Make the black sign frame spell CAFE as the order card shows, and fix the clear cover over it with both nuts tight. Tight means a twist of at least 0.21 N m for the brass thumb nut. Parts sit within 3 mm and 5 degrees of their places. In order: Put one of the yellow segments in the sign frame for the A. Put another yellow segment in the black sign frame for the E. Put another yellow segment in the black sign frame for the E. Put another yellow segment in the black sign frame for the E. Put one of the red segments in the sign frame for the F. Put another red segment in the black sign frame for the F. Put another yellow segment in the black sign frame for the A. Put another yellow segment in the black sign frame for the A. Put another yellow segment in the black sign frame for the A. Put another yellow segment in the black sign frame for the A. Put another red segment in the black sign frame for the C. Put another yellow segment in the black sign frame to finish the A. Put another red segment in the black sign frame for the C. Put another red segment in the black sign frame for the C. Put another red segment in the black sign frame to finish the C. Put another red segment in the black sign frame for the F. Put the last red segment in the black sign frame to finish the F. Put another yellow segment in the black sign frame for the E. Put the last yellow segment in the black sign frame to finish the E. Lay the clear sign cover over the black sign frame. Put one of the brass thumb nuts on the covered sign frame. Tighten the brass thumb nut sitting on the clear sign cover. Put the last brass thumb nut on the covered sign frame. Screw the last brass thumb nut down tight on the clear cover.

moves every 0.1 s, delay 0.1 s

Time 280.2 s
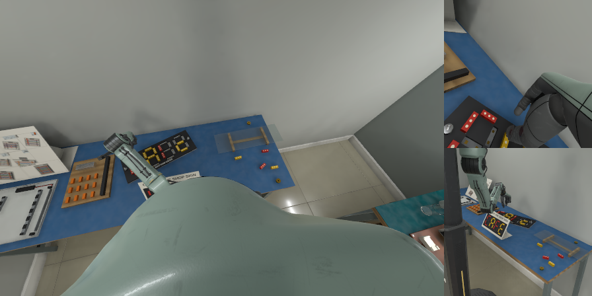C559 R373684367498600504451496587012t520534649i520578651m508553590r487548580e456648286

R549501503499503499500
R550502503499504499500
R550502503499504499500
R551502503499504499500
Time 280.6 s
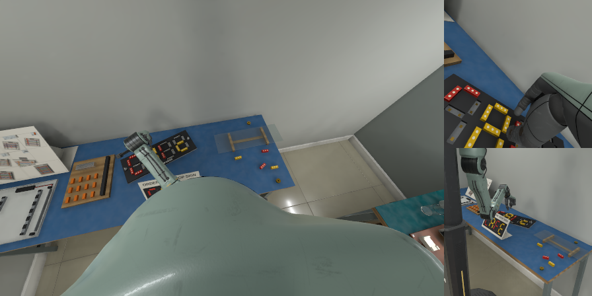C559 R392684368498600503455496589012t520534649i520578651m508553590r487548580e466653282

R551502504500505499500
R551502504500505499500
R550502504499504499500
R550502503499504499500
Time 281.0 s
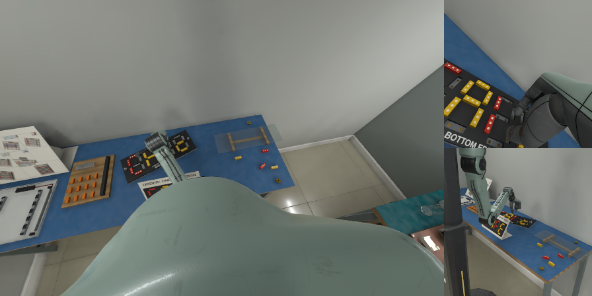C559 R417685370499600503461497592012t520534649i520578651m508553590r487548580e479659275

R550501503500504499500
R550501503500504500500
R550501503499504500500
R550502504499504499500
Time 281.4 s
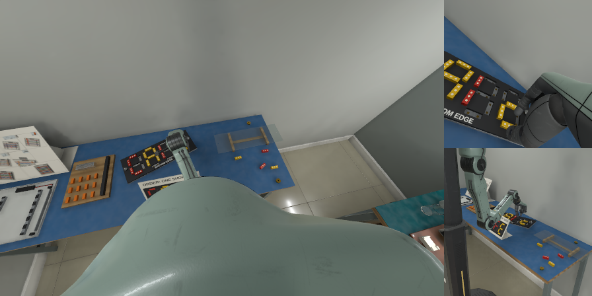C559 R437685371498600503466497594012t520534649i520578651m508553590r487548580e485661271

R549502504500504499500
R549502503500504499500
R549502503500504499500
R550502503500504499500
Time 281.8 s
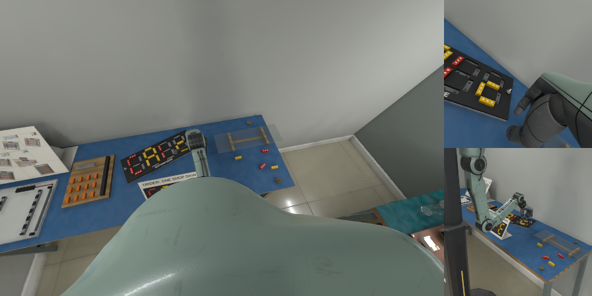C559 R462686372499600503473497596012t520534649i520578651m508553590r487548580e492662265

R550502503500504499500
R549502503500504499500
R549501502500504499500
R549501502499504499500
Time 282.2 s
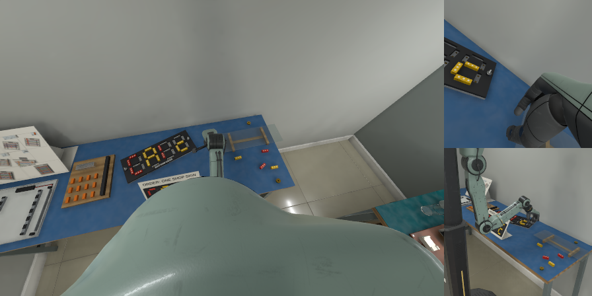C559 R482687373499600503477497597012t520534649i520578651m508553590r487548580e494662264

R549501502499504499500
R549501502500504499500
R549502502500504499500
R549501502500504499500
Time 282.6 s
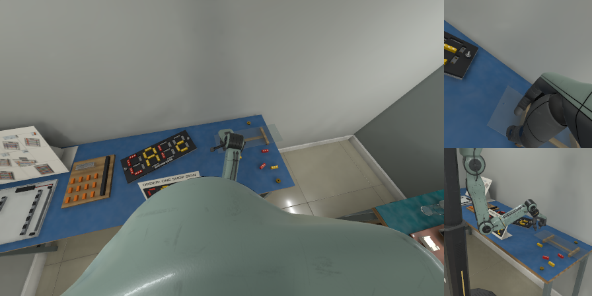C559 R507688374499600502484498599012t520534649i520578651m508553590r487548580e498662266

R549500503500505499500
R548501503500505499500
R548502503499504500500
R549503503499503499500
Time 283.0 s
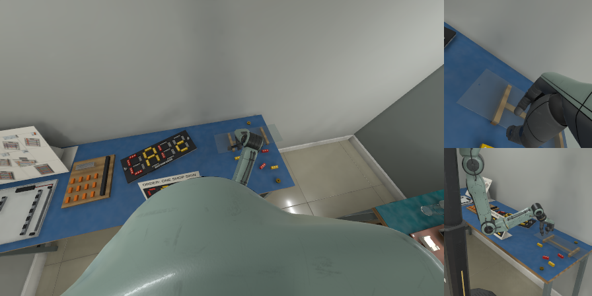C559 R529688375499600502491498600012t520534649i520578651m508553590r487548580e504660271

R549502504
R549502503
R550502502
R549504503
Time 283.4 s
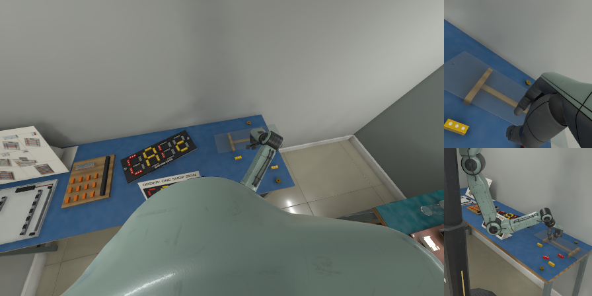C559 R551689376500600502492498600012t520534649i520578651m508553590r487548580e513658278

R546509504
R538516503
R527524501
R515527501
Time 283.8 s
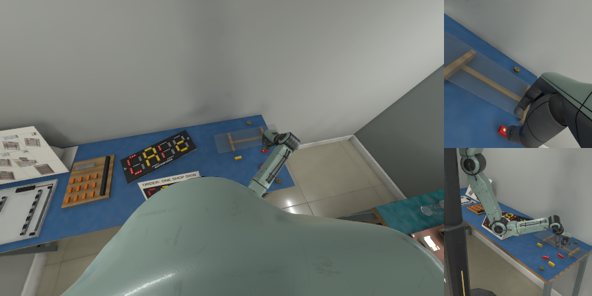C559 R567695378500600501492499600012t520534649i520578651m508553590r487548580e520655282

R506526500
R501521499
R500516499
R499511500
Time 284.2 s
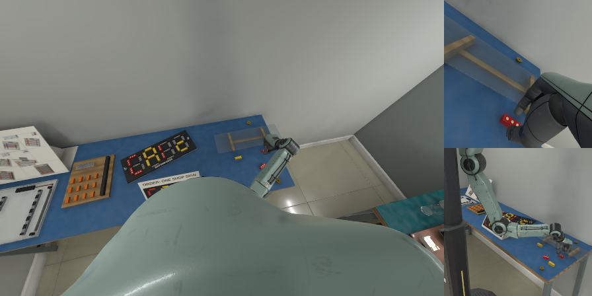C559 R570706378500600501492499600012t520534649i520578651m508553590r487548580e522654282

R499507500
R499504500
hold
hold
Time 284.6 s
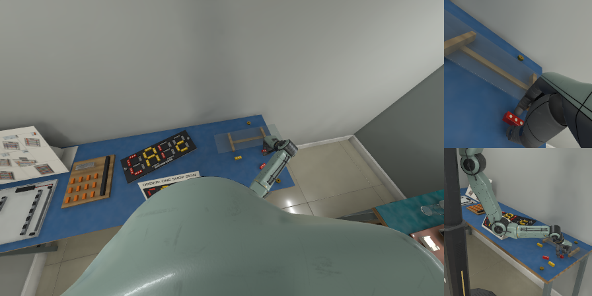C559 R570708378500600502492498600012t520534649i520578651m508553590r487548580e521654282

hold
Rt500504500i501495500
Rt500505500i501493500
Rt500505500i501493500
Rt500505500i501493500
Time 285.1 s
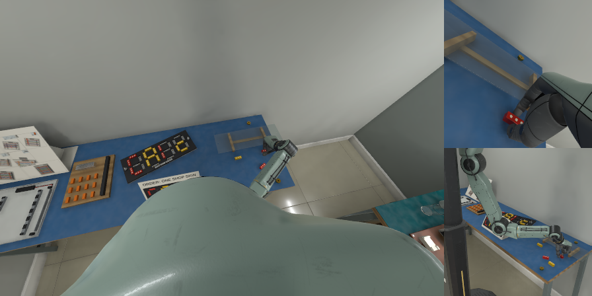C559 R570708378500600502492498600006t520538649i521573651m508553590r487548580e521654282

Rt500505500i501493500
Rt500501500i500496499
R500500500t500505498i501493497m500500497r500500498
Rm500499496r500500496
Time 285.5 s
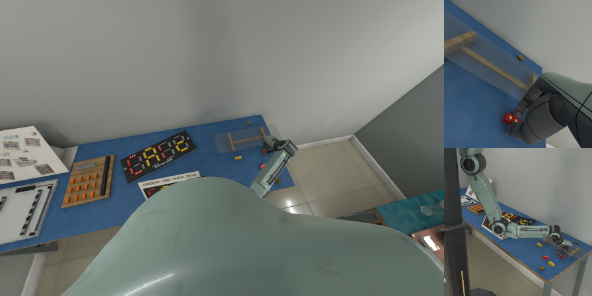C559 R570708378500600502492498600003t519539649i522569651m508553589r487548579e521654282

Rt501509498i501493498
Rt501508498m500500496r500500496
hold
Ri501492498m500500496r500501497
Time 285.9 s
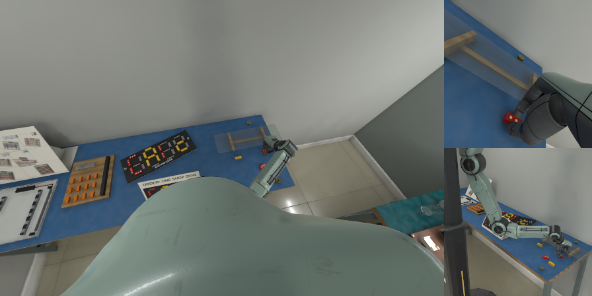C559 R570708378500600502492498600001t519540649i522569651m508552584r487548575e521654282

hold
R500495500m500501497r500501498
R500488500
R499478500
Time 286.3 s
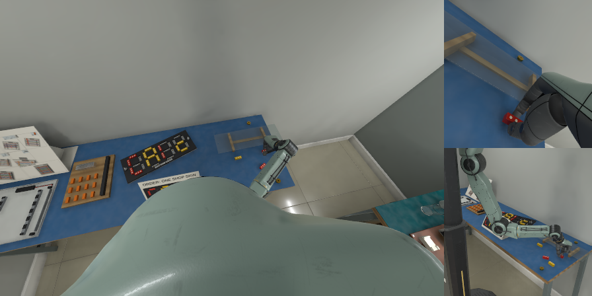C559 R570706378501600502492498600002t519540649i521569651m508553580r487550572e521654282

R497469500
R488465501
R476466502500500501500
R466473503500499501500
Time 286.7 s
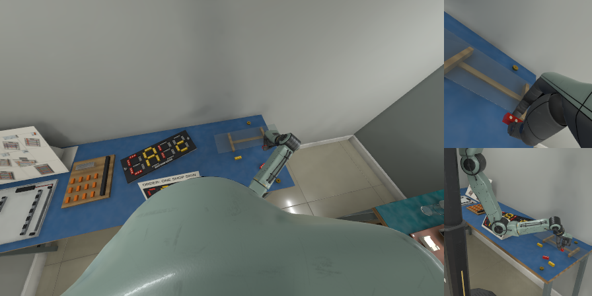C559 R566693378501600502492498600002t519540649i521569651m508553580r487550572e521654282

R458484505500498500500
R453493505499497500500
R453499504499496501500
R453500504500495501500
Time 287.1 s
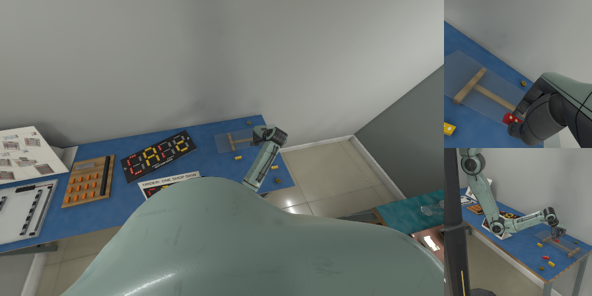C559 R547686380501600502489498599002t519540649i521569651m508553580r487550572e514657281

R454500503500496501500
R453500503500496501500
R453500504500496500500
R453500504500496500500
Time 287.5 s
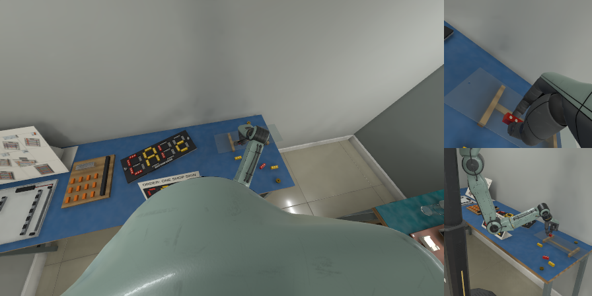C559 R523687382501600502482499598002t519540649i521569651m508553580r487550572e505659277

R453500504500496501500
R452500504501496501500
R452500504501496501500
R452500505500495501500
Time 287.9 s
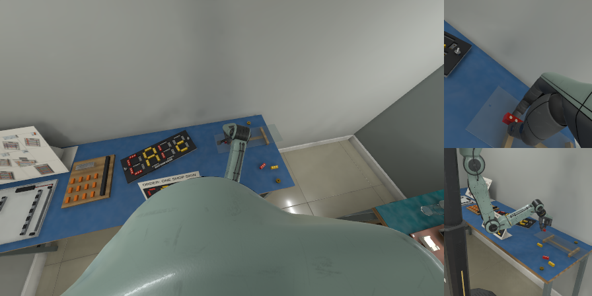C559 R502687384500600502476498597002t519540649i521569651m508553580r487550572e499660275

R453499505500496500500
R453499504500496500500
R453499504500496501500
R453499504500496501500
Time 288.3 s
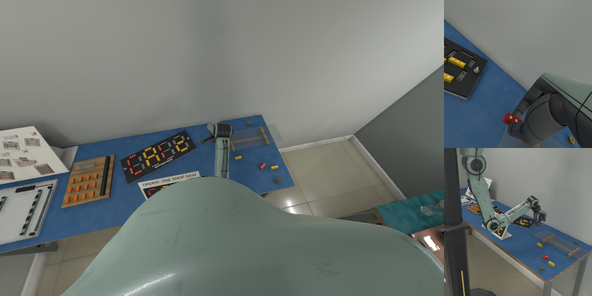C559 R483687386501600502470499595002t519540649i521569651m508553580r487550572e496660277

R453500504501496501500
R453500505501496501500
R453499505500496501500
R453500505500496500500
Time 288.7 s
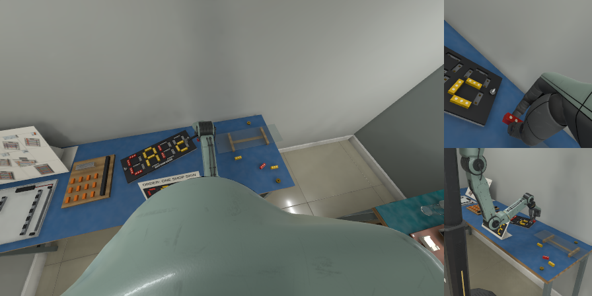C559 R460686388500600502464498593002t519540649i521569651m508553580r487550572e490658281

R453500504500496500500
R454499503500496501500
R454499503501496501500
R453499503501496501500
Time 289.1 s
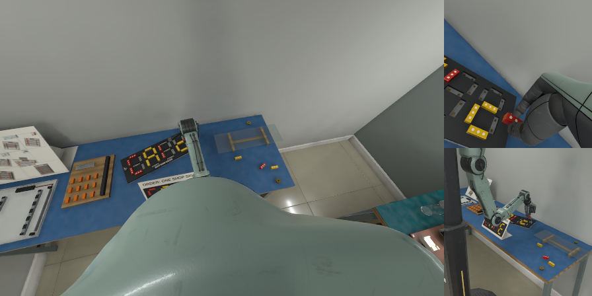C559 R441686390500600502459499591002t520540649i521569651m508553580r487550572e485656285

R453499504500496501500
R454499505500496500500
R453499504501497500500
R454502504501498501500
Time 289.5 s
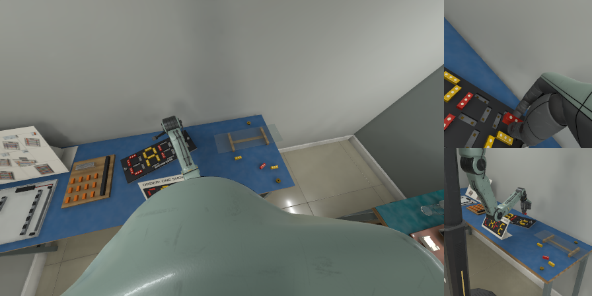C559 R420686392500600502454499589002t520540649i521569651m508553580r487550572e476653291

R455507504
R462513504
R473520503
R484525501
